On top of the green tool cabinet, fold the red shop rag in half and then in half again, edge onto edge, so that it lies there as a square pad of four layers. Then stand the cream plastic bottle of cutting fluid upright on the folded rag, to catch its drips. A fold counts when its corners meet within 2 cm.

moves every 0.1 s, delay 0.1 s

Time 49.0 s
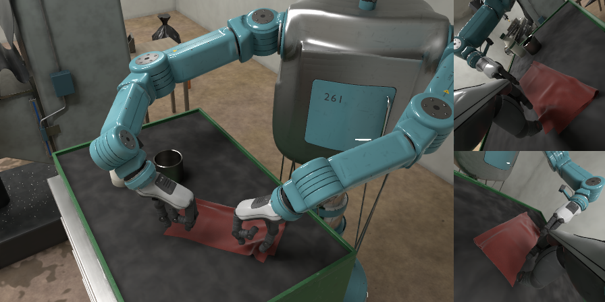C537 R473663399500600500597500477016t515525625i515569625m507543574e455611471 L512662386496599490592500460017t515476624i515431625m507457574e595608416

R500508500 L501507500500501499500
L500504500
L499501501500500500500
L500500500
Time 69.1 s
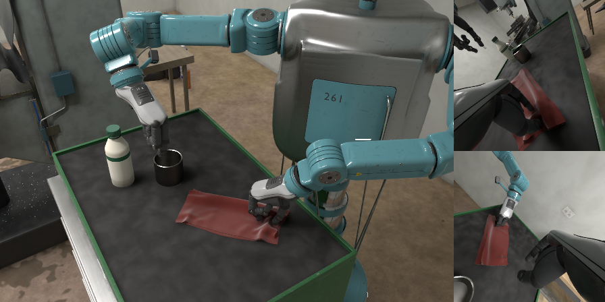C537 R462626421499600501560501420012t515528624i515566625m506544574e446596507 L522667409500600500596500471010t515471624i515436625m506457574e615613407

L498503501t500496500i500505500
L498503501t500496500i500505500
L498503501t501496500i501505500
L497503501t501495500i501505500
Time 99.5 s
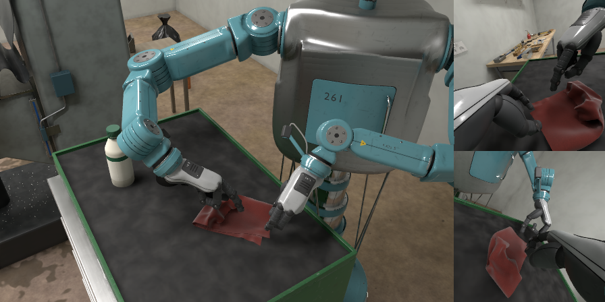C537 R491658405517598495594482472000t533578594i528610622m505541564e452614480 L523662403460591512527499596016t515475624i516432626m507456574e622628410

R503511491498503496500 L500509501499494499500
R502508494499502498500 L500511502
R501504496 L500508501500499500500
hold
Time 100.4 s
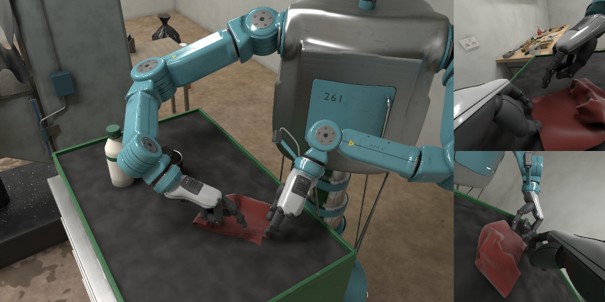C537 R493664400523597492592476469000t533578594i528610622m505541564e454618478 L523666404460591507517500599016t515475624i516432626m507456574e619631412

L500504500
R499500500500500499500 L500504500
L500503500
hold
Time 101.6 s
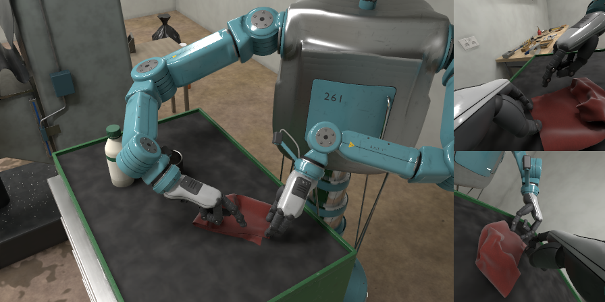C537 R493664400523597492592475469000t533578594i528610622m505541564e454618478 L523667404460591507517500599015t516474624i515432626m507456574e619631413

L498499501500495500500t501500500
L499501501500496500500t501500500
L500503501
L500503500
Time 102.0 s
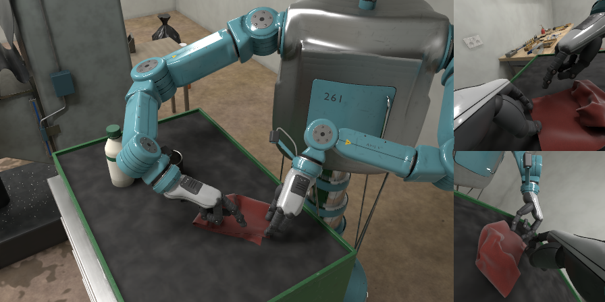C537 R493663400523597492592475469000t533578594i528610622m505541564e454618478 L523666404460591505512500599016t515475624i515432626m507456574e617632413

hold
hold
hold
L500502500
hold
L500503500
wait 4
Lt499496501i500506500
L500503502t499496500
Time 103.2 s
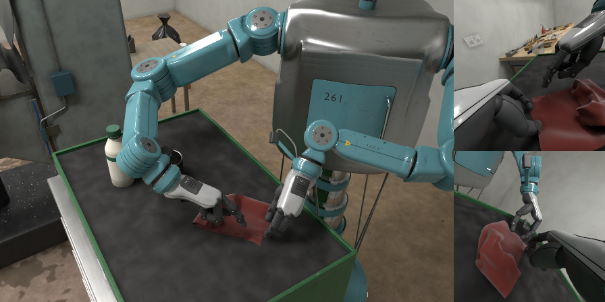C537 R493663400523597492592475469000t533578594i528610622m505541564e454618478 L523667404459591505512500599016t516475624i515432626m507456574e617632414

L500503503i501507500
L500503503t499495500i501507500
L500502502i501506500
L500502502t499496500i501507500
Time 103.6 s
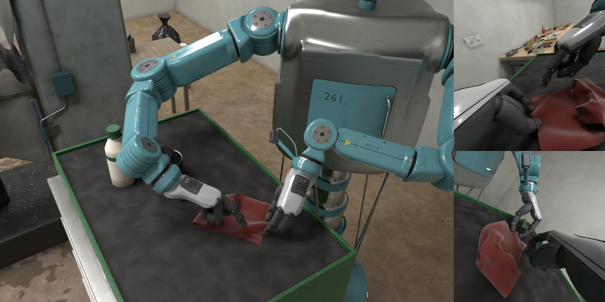C537 R493663400523597492592475469000t533578594i528610622m505541564e454618478 L523667405459591505512500599008t516470624i516439626m507456574e617632414

L500503503t499495500i501507500
L500503503t499495500i501507500
L500503503t499496500i501507499
L500503502t499495500i501508498
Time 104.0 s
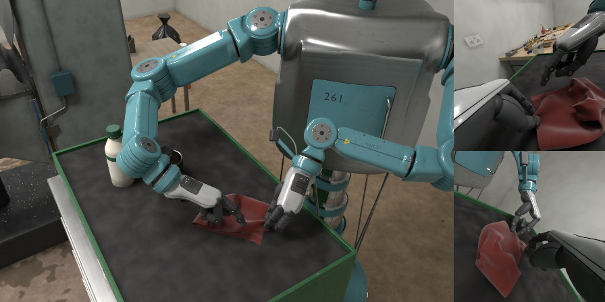C537 R493663400523597492592475469000t533578594i528610622m505541564e454618478 L523667406459591505512500599000t516465625i516445626m507456574e617633414

L500503502t499494500
Lt498498499i500504499
Lt499494498i501508498m500500499
Lt499490496i502513495m500500497
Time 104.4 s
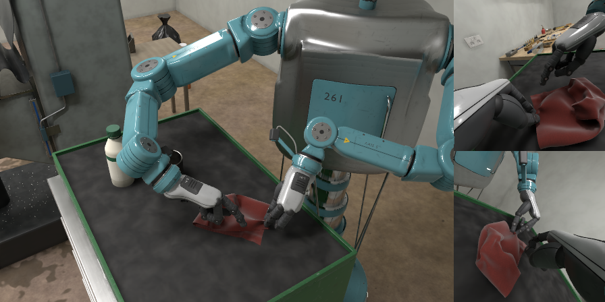C537 R493663400523597492592475469000t533578594i528610622m505541564e454618478 L523667407459591505512500599000t517463625i516448626m507456574e617633414

Lt500488496i503514495
Lm500500497
Li502514495m500500497
Lm500500497
Lm500500497
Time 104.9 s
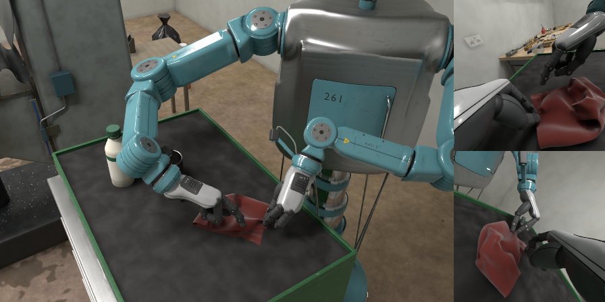C537 R493663400523597492592475469000t533578594i528610622m505541564e454618478 L523667407459591505512500599000t518463625i519449626m507456570e617633414

Lm500500497
R502503499500500501500 Lm500500497
R505507499500500502500 Lm500500497
R507511499501500502500 Lm500500497
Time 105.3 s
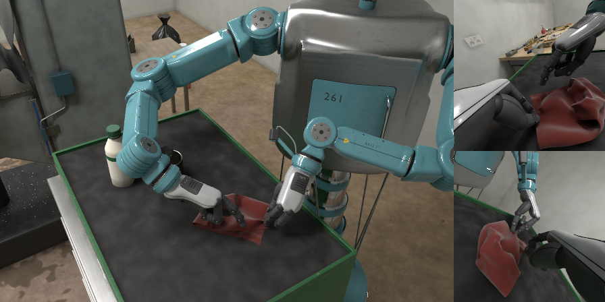C537 R493664400523597492592476468000t533578594i528610622m505541564e454618478 L523667407459591505512500599000t517463625i517449625m507456566e617633414

R508514498501500502500 Lm500499498
R507514498500500502500 Lm500499498
R503511499
R501506500
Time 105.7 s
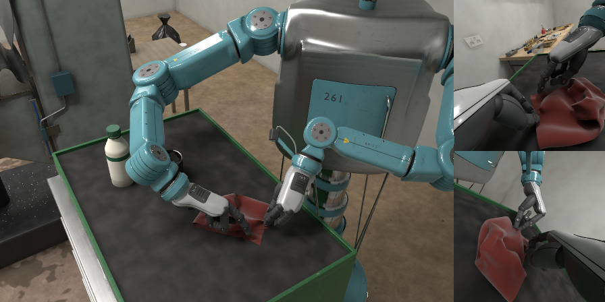C537 R496669399520598493592479468000t533578594i528610622m505541564e455620477 L523667407459591505512500599000t517463625i517449625m507455563e617633414

hold
hold
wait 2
R500501500
R500502500
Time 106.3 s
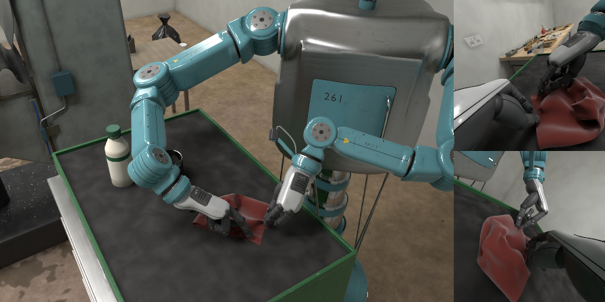C537 R496671399520598493593479468000t533578594i528610622m505541564e455621477 L523667407459591505512500599000t517463625i517449625m507455563e617633414

R500502500
R500502500
R500502500
hold
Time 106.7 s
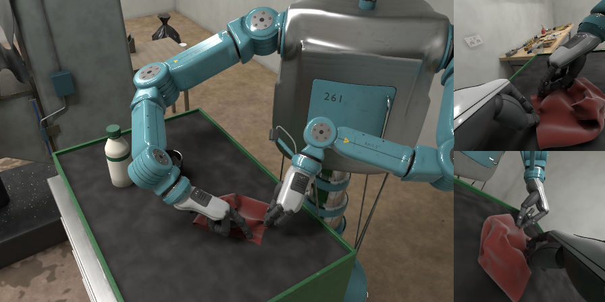C537 R496671399520598493593479468000t533578594i528610622m505541564e455621477 L523667407459591505512500599000t517463625i517449625m507455563e617633414

Ri501500500
Ri501499500
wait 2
L500497501
R500502500 L499493502
Ri500498500 L497487503500501500500
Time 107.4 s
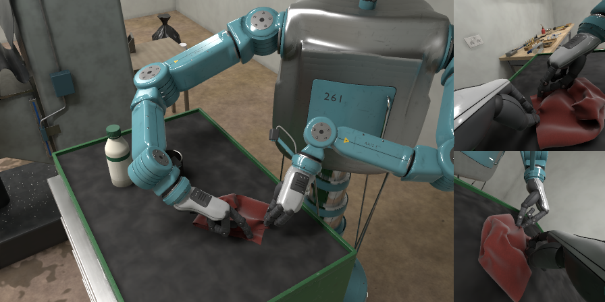C537 R496672399520598493592479468000t533578594i529611621m505541564e455621477 L523667407460591505512500599000t517463625i517449625m507455563e617633414

R500501500 L497482505500503500500
L496480507500506500500
Ri499498501 L495482509500508500500
R499501500 L496485509500508500500
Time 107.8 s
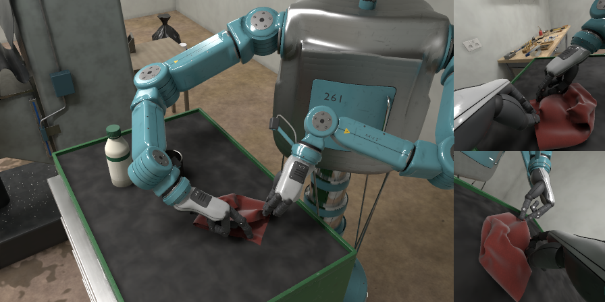C537 R496672399520598493592479468000t533578594i529611620m505541564e456621477 L522660409460591507516500599000t517463625i517449625m507455563e615630413

R499502500 L497488507500507500500
Ri499497502 L498494504500504500500
hold
R500501500i499496502 L500500500
